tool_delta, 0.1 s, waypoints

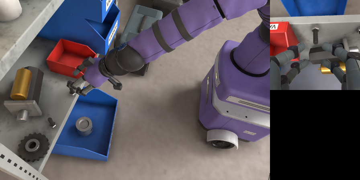R -122 578 398, -64 75 17, -26 0 -97, 30, tips 18 -25 147, 18 21 147, -18 21 147, -18 -21 147. Camera 677, 10 83 54, 99 -12 0

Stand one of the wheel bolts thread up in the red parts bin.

R498500502500499500491t500502500i500499500m500499500r500501500
